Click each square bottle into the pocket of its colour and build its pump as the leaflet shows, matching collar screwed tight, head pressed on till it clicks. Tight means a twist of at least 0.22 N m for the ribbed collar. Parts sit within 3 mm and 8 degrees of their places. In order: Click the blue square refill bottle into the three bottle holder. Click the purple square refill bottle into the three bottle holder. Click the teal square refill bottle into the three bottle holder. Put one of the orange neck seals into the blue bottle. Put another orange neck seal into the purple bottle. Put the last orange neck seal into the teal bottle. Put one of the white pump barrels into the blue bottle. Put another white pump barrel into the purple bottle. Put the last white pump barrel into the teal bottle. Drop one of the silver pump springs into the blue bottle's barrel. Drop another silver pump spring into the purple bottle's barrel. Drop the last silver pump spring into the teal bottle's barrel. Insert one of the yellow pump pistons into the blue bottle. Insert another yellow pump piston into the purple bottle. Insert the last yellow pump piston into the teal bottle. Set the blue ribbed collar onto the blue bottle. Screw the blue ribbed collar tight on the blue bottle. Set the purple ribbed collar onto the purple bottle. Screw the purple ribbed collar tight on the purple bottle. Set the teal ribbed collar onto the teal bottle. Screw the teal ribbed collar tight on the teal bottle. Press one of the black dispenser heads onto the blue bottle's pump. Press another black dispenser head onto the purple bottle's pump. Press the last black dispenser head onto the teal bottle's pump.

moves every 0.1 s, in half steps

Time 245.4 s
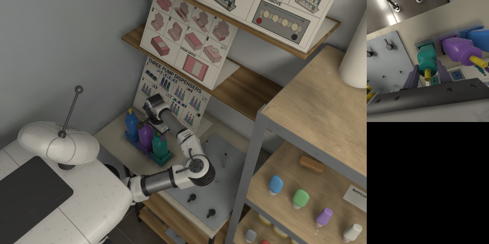C551 R468816484500600500438500578041e510755404

R500502500500608500500
R500500500500606500500e501500502
R500500500500606500500e500504504
R500502500500608500500
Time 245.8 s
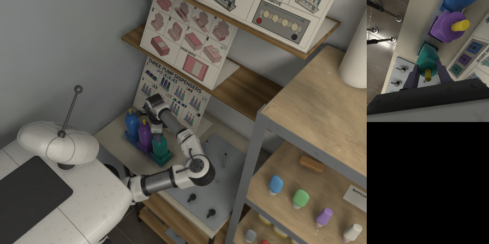C551 R468816484501600500511500599041e510754404

R500500500500608500500
R500500500500600500514e486464498
R501500502498564501513
hold
